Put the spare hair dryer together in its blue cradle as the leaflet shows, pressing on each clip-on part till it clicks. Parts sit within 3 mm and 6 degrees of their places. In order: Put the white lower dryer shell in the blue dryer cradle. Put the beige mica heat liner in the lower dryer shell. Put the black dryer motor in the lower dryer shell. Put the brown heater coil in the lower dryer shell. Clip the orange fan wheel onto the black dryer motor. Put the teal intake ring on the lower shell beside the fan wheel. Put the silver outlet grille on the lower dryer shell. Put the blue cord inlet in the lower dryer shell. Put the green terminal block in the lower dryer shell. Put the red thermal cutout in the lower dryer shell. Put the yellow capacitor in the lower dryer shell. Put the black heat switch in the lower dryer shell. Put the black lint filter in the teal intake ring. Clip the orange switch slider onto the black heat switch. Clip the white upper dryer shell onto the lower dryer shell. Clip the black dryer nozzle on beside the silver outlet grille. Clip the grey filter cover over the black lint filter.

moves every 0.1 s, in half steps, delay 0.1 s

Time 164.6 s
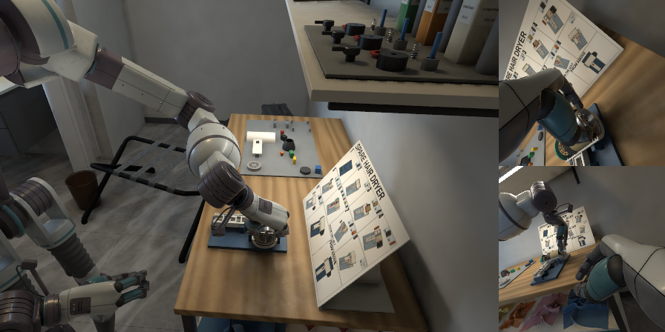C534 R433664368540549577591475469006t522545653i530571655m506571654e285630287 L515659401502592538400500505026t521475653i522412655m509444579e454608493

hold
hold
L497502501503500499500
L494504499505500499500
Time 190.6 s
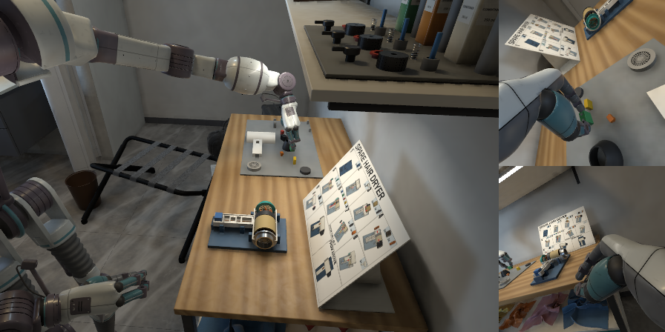C534 R433664368540549577592475469006t522545653i530571655m506571654e285630287 L547662536520598504484500599011t521464654i523420655m509445583e431577545

L461472432501506503500
L453482416499506502500e465450539
L448488411499508502500
L446494407498508503500
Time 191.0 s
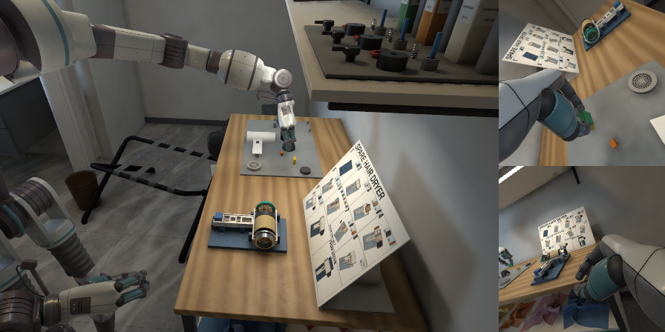C534 R433664368540549577591475469006t522545653i530571655m506571654e285630287 L540657524519598504488498599011t521464654i523420655m509445583e425570551

L444498406498506503500
L444498406499506502500t501494499
L446498407499506502500
L446498407499506502500
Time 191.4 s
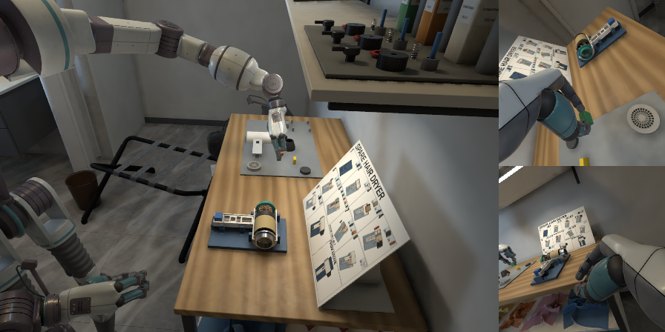C534 R433664368540549577591475469006t522545653i530571655m506571654e285630287 L529656504518598504492497600011t521464654i523420655m509445583e421561556

L444498406500506500500
L445494409
L445494409498502499500
L445492409497504498500
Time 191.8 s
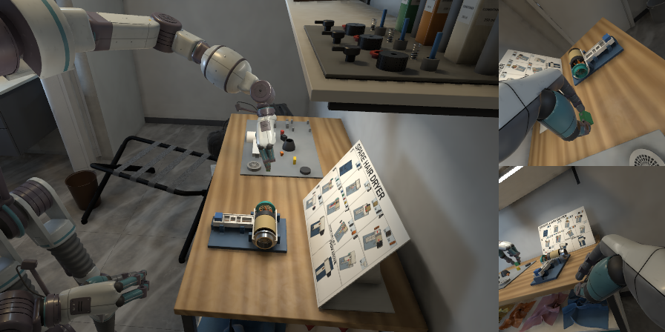C534 R433664368540549577591475469006t522545653i530571655m506571654e285630287 L517655485518598504496496600011t521464654i523420655m509445583e419557557

L445488409498504496500
L445486409
L446486407497502498500
L448486408497504498500
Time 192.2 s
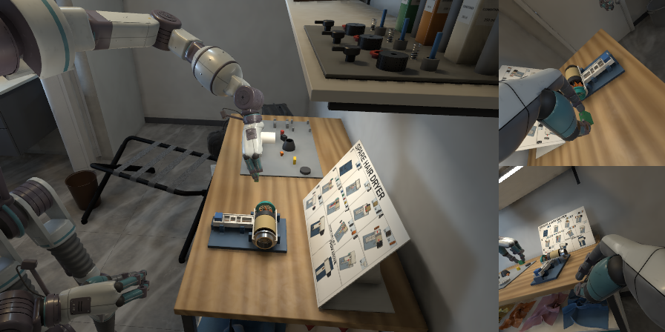C534 R433664368540549577591475469006t522545653i530571655m506571654e285630287 L506653465520598504497497600011t521464654i523420655m509445583e419555558

L447486410497504498500e509518493
L445488409495504497500
L446490407
L448492411497504498500
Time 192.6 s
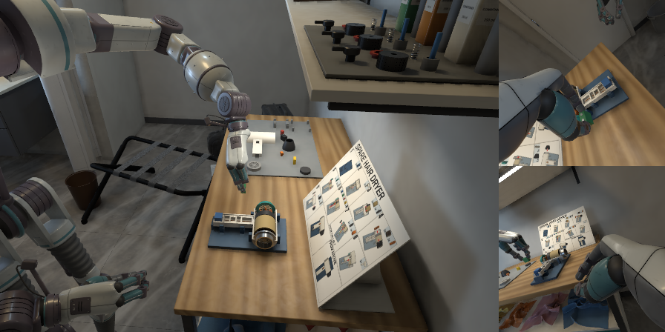C534 R433664368540549577592475469006t522545653i530571655m506571654e285630287 L493650443523597500500500600011t521464654i523420655m509445583e421562555

L452502417496504500500
L464518439496502500500
L479532462497502498500
L490536482
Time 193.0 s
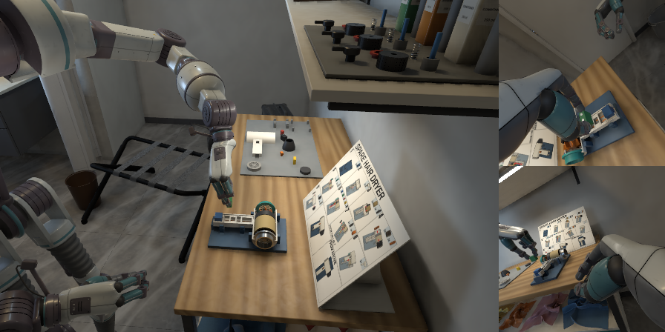C534 R433664368540549577591475469006t522545653i530571655m506571654e285630287 L484652428523597498501502600011t521464654i523420655m509445583e423574551

L496532495
L500520500
Lt502494499
hold
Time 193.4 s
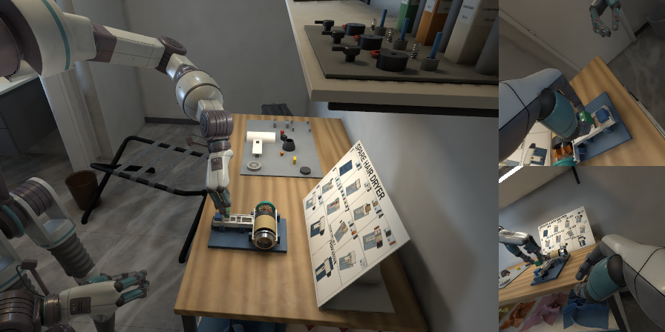C534 R433664368540549577591475469006t522545653i530571655m506571654e285630287 L483657426524597497502502600011t521464654i523420655m509445583e422577550

hold
L499502502502500501500
L499504502505500503500
L497504501505498503500
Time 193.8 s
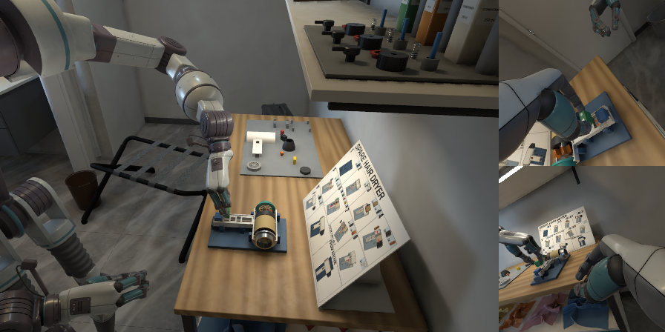C534 R433664368540549577591475469006t522545653i530571655m506571654e285630287 L483657427523597498502501600011t522464654i523420655m509445583e423577550

L498504499504498500500
L500506500503500499500
L500512500
L500518500
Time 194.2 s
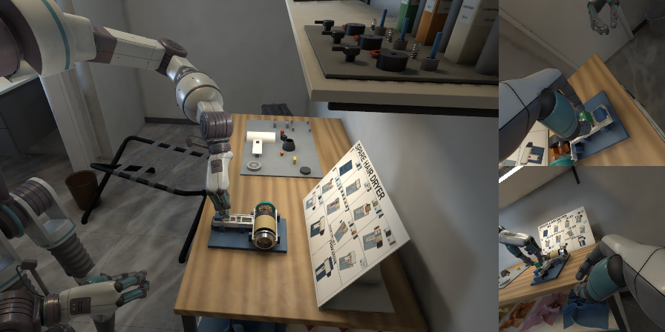C534 R433664368540549577591475469006t522545653i530571655m506571654e285630287 L483659427523597501502499600011t522464654i523420655m509445583e423579549

L498522499
L500522500
L500520500
hold
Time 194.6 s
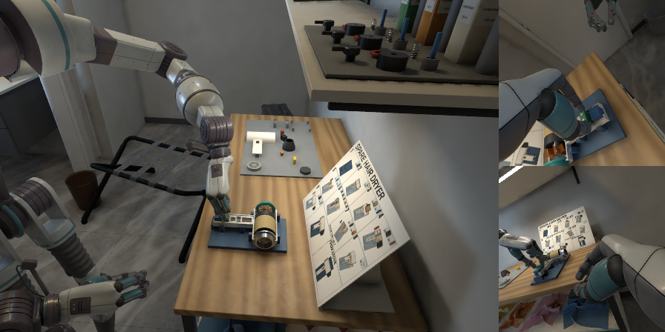C534 R433664368540549577591475469006t522545653i530571655m506571654e285630287 L483662427523597501502499600011t522464654i523420655m509445583e423581549

L499504502
hold
hold
L500500500t500496499i500504499
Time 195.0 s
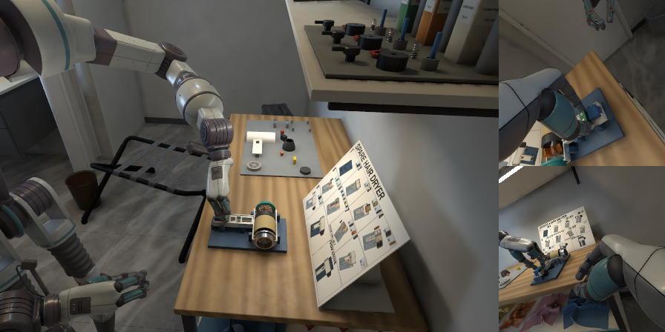C534 R433664368540549577591475469006t522545653i530571655m506571654e285630287 L483664427523597501502499600011t522464654i523420655m509445583e422581549

Lt500499500i500501500
Lt500501500i500499500
hold
Lt500501500i500499500
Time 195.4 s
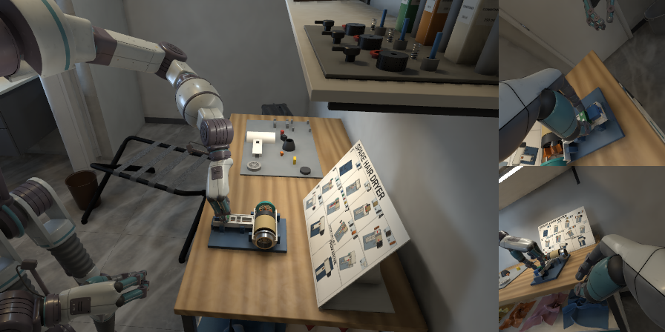C534 R433664368540549577591475469006t522545653i530571655m506571654e285630287 L483664427523597501502499600012t522465654i523419655m509445583e422581549

Lt500501500i500499500
Lt500503500i499497500
Lt500506500i499494500m500500503
Lt500506499m500502505
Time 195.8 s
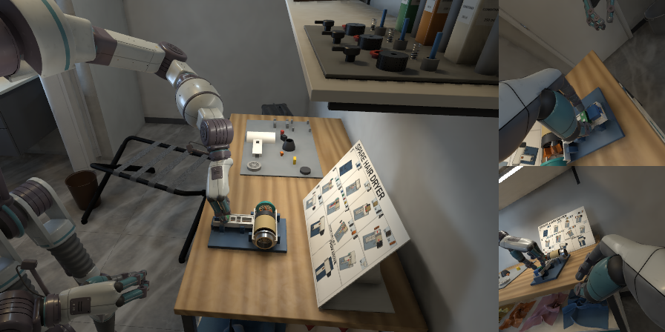C534 R433664368540549577591475469006t522545653i530571655m506571654e285630287 L483664427523597501502499600016t522467654i523416655m509445583e422581549

Li500497499
Lm500501504
Lm500500503
Lm500499504
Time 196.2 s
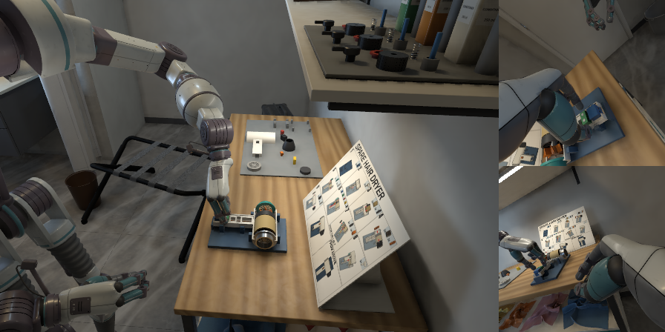C534 R433664368540549577591475469006t522545653i530571655m506571654e285630287 L483664427523597501502499600022t522472653i523413655m509447588e422581549

Lt499500500
hold
Lm500499501
L500498500
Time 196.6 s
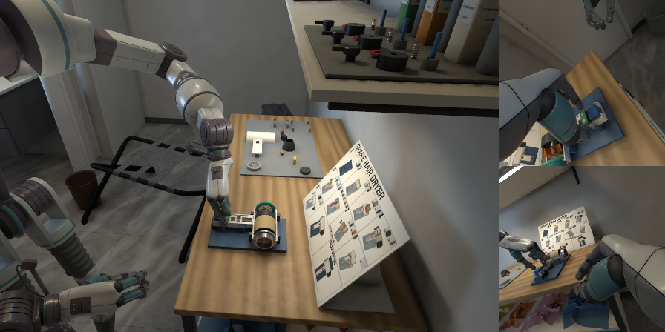C534 R433664368540549577591475469006t522545653i530571655m506571654e285630287 L483664427523597501502499600022t521472653i523412654m509446592e422581549

L500488500
L502474501
L508462510500494500500
L515454521500486500500t500499500
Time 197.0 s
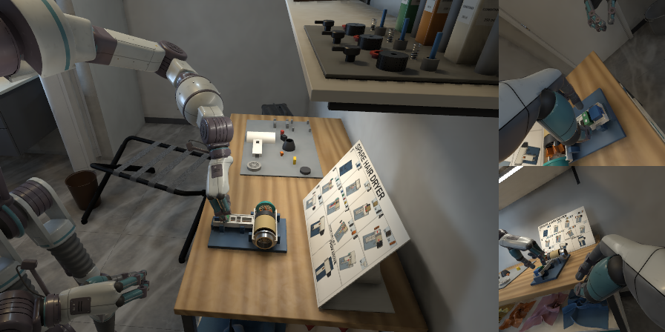C534 R433664368540549577591475469006t522545653i530571655m506571654e285630287 L483661427523597501502499600023t521472653i523412654m509446593e423580549

L529458538497474501500t500495500i500504500
L538468553497466501500
L541476560498462499500t500496500
L541480560497462498500t500497500i500504500
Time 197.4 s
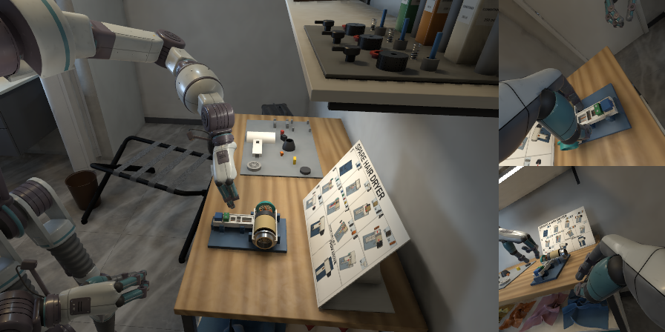C534 R433664368540549577591475469006t522545653i530571655m506571654e285630286 L489653435522597504485500599018t521469653i523415654m509446593e421570554

L541484560497462498500t500497500
L541488560497462498500t501500500i500500501
L541488560499462497500t500496499i500503499m500500498
L541488560499462497500t500499500i500502500m499500500
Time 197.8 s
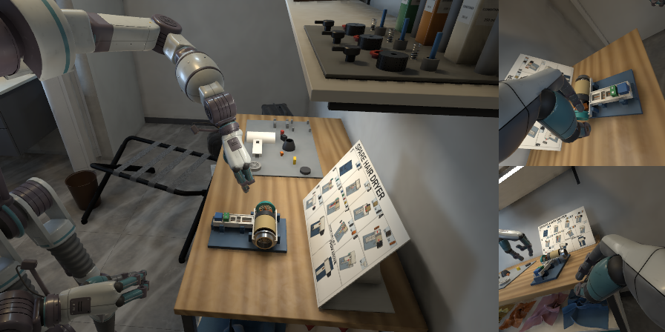C534 R433664368540549577591475469006t522545653i530571655m506571654e285630286 L498649449521598508454502589014t522466653i523417655m509446593e418555558

L538488560498462496500t500498500i501503499
L537492559497462498500t500498500i500503500m500500497
L538492560498462499500t500501500i500499500m500500501
L539492563499462497500t500498500i500502500m500500499
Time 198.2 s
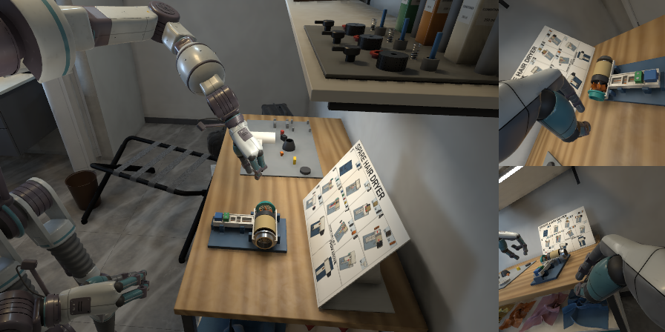C534 R433664368540549577591475469006t522545653i530571655m506571654e285630287 L505647461519597511434504575010t522464653i524421654m508446592e418548559

L538492565498462496500t500501501i500498501m500500502
L536492564498462496500m500500501
L534492564498462499500
L535492565498462499500m500500501
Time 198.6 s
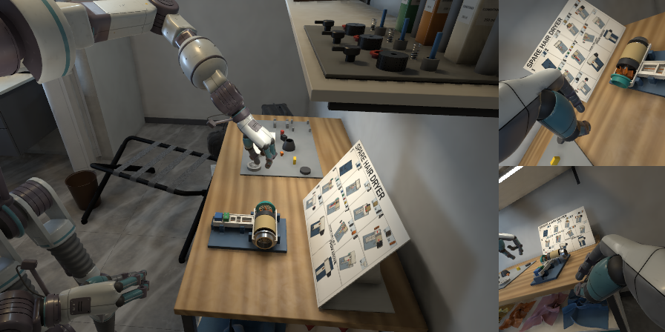C534 R433664368540549577591475469006t522545653i530571655m506571654e285630287 L513646474517598514416506554011t522464653i523420655m508446592e418541560

L536494568499460497500
L534496572499460497500
L531494572498462496500
L530494574498462496500
